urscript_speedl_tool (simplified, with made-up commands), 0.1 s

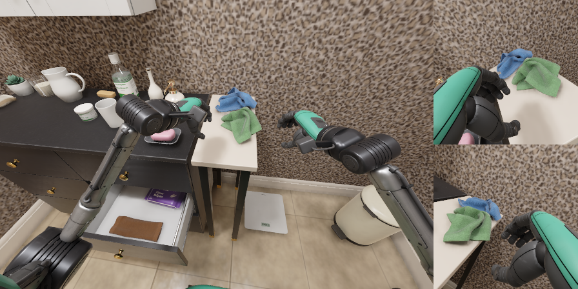R 193 328 371, -25 85 47, -1 -48 88, 45, tips 15 17 124, 21 77 125, 4 77 125, -12 77 122, -28 79 109. L -42 307 386, 31 92 26, -23 33 -91, 45, tips 15 -17 124, 21 -77 125, 4 -77 125, -13 -78 122, -28 -79 110. Base. Head 8 36. Camera 1273, -1 70 71, 100 2 0

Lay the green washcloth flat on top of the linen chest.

right: speedl(in_tool([-0.010, -0.007, 0.053, -0.35, 0.08, -0.22]), a=5)
right: rq_move(138)
right: set_thumb([0.000, 0.000, 0.000])
right: set_index([0.000, 0.000, 0.000])
right: set_middle([0.000, 0.000, 0.000])
right: set_ring([0.000, 0.000, 0.000])
right: set_little([0.000, 0.000, 0.000])
left: speedl(in_tool([0.025, 0.001, 0.031, 0.20, 0.04, 0.10]), a=5)
left: rq_move(136)
left: set_thumb([0.000, 0.000, 0.000])
left: set_index([0.000, 0.000, 0.000])
left: set_middle([0.000, 0.000, 0.000])
left: set_ring([0.000, 0.000, 0.000])
left: set_little([0.000, 0.000, 0.000])
set_base([0.000, 0.000, 0.00])
set_head([0.00, 0.00])
